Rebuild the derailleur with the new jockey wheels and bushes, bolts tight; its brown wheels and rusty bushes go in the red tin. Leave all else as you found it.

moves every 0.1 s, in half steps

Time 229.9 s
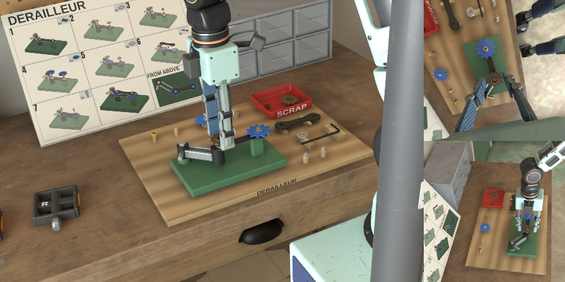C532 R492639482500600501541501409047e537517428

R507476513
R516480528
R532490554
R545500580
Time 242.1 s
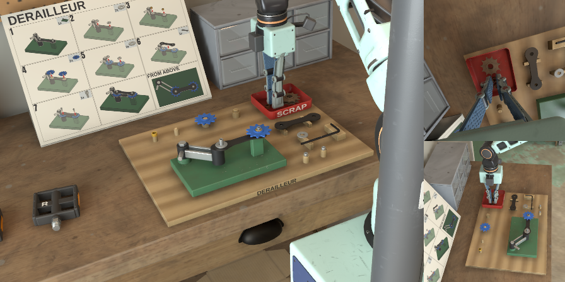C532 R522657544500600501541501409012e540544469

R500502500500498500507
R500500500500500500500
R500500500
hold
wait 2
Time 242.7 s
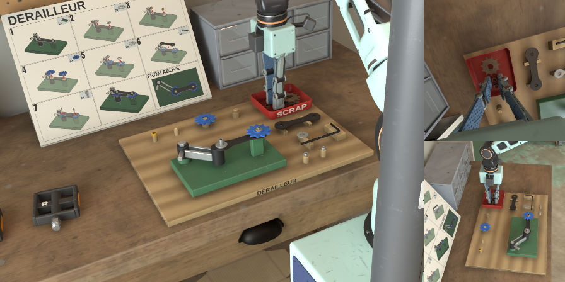C532 R522657544500600501542501409019e540544469

R500492500
R500486500
R500478500
R497472499
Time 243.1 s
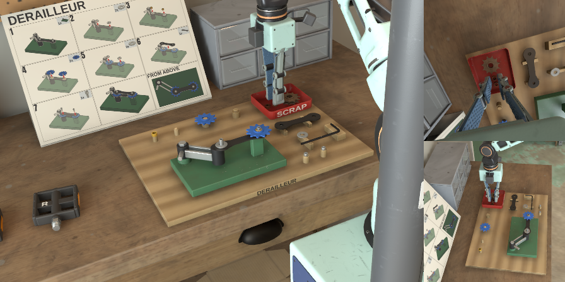C532 R522654544500600501542501409019e540543468

R490472495
R475476490500502500506
R448484478
R420490467
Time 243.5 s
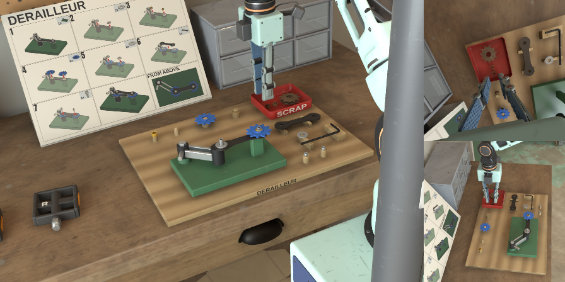C532 R513649540500600501541501409025e538541465

R408494461
R405494459e464498481
R406496461e465502485
R406496461
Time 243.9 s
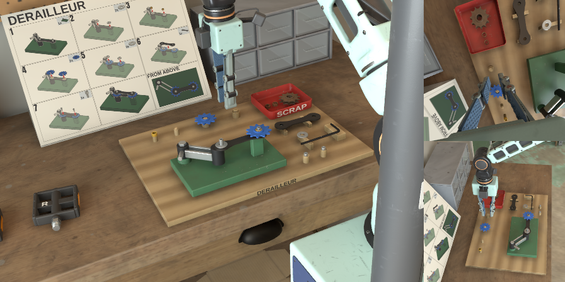C532 R492648531500600501541501409025e529540460

R403500460
R405506459
R402508458
R405508459
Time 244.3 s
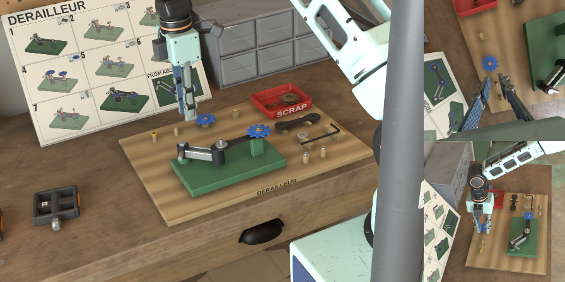C532 R470649522500600501541501409025e519543457

R413506463
R425506469
R443506478
R466504487
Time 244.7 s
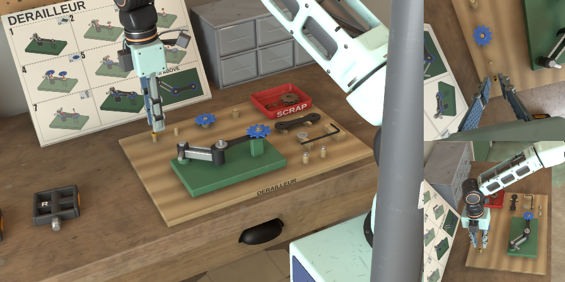C532 R456650516500600501541501409025e510548454

R485502495
hold
hold
hold
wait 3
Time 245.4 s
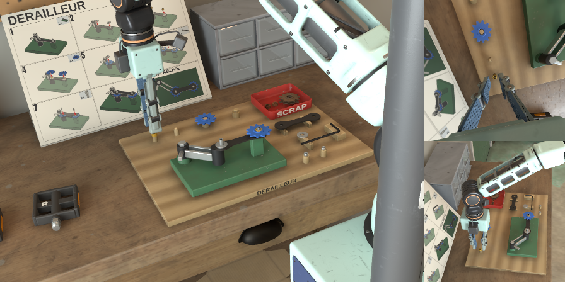C532 R455650516499600501541501409025e510549454

R500508500
R499518498
R499520498
R500514500
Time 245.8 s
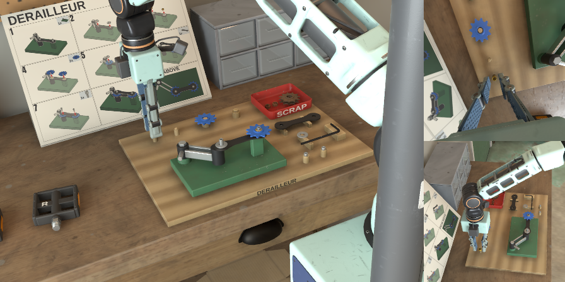C532 R455653516499600501541501409025e509550455

R501510502
R500506500
R500502500
hold
R500500500500500500483
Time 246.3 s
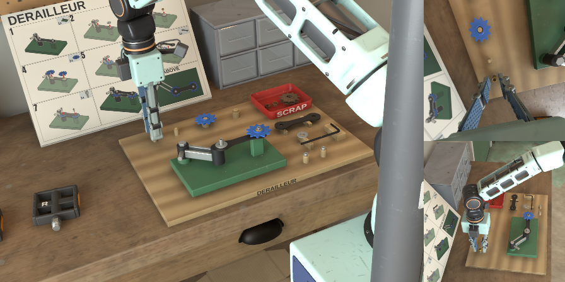C532 R455655516499600501541501409025e509550455

hold
hold
hold
hold
